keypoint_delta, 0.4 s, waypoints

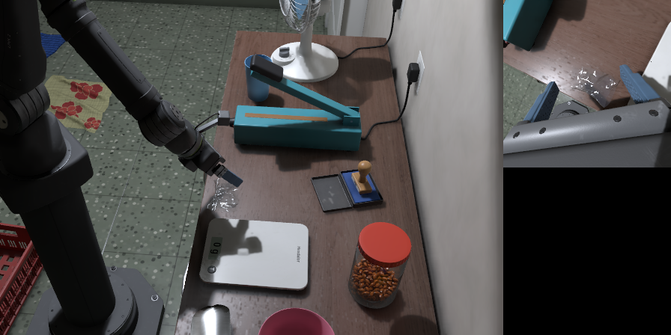R -59 850 872, 50 82 30, 55 -3 -83, 100. Camera 1759, 0 70 72, 100 0 0

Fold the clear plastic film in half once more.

R526493508429522478467528510
